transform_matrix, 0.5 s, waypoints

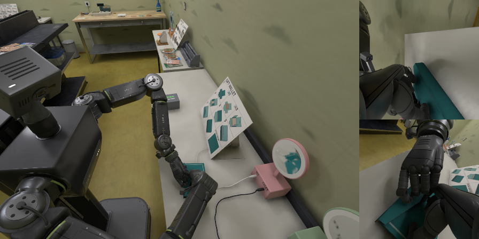R 513 -15 24, 0 -3 -100, -6 100 -3, 31, tips 13 9 91, 13 70 91, 5 36 63, -8 34 55, -18 33 50. L 489 15 36, 68 -2 -74, 3 100 0, 32, tips 13 -9 91, 13 -69 92, 5 -36 63, -8 -33 56, -18 -33 50. Base. Camera 429 -381 759, 5 74 -67, 100 -6 0
right matrix: -0.998 -0.063 0.000 0.513 -0.063 0.998 -0.027 -0.015 0.001 -0.027 -1.000 0.024; gripper: 0.031; thumb: 0.013 0.009 0.091; index: 0.013 0.070 0.091; middle: 0.005 0.036 0.063; ring: -0.008 0.034 0.055; little: -0.018 0.033 0.050
left matrix: -0.737 0.035 0.675 0.489 0.025 0.999 -0.025 0.015 -0.676 -0.002 -0.737 0.036; gripper: 0.032; thumb: 0.013 -0.009 0.091; index: 0.013 -0.069 0.092; middle: 0.005 -0.036 0.063; ring: -0.008 -0.033 0.056; little: -0.018 -0.033 0.050
base: 0.000 0.000 0.000

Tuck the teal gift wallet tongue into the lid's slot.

right matrix: -0.998 -0.065 0.005 0.513 -0.066 0.997 -0.033 -0.015 -0.003 -0.034 -0.999 0.022; gripper: 0.033; index: 0.012 0.074 0.093
left matrix: -0.743 0.033 0.669 0.488 0.023 0.999 -0.023 0.016 -0.669 -0.001 -0.743 0.030; thumb: 0.014 -0.008 0.091; middle: 0.004 -0.036 0.062; ring: -0.008 -0.034 0.056
